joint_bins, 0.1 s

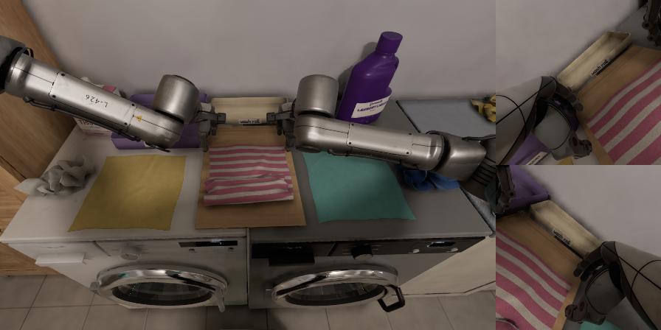R joints 58 46 -64 118 36 -83 75, 645 -106 79, 0 0 -100, 100 10 0, 51, tips 13 17 134, 25 84 136, 7 84 135, -11 85 131. L joints 96 53 -114 118 40 -53 105, 648 114 76, 0 1 -100, -99 10 0, 52, tips 13 -17 134, 25 -85 135, 6 -85 135, -11 -86 131. Torso joints 706. Base. Head 0 49. Camera 135 0 552, 66 0 -76, 0 -100 0

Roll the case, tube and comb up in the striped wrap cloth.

127 126 127 125 125 128 129 126 128 128 128 128 128 128 128 128 128 128 128 128 126 126 128 127 126 127 130 127 128 128 128 128 128 128 128 128 128 128 128 128 128 128 128 128 128 128
